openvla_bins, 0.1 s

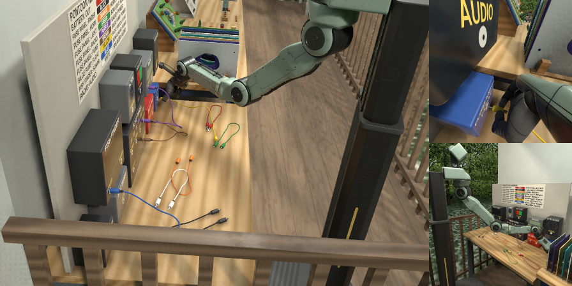R -231 -197 1990, -49 78 38, 11 -38 92, 1, tips 23 41 129, 25 67 131, 8 54 77, -14 51 68. Base. Camera 964, 6 -84 -54

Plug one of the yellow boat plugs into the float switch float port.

126 127 128 128 128 128 0 128 128 128 128 128 128 128 128 128 128 128 128 128 128 128
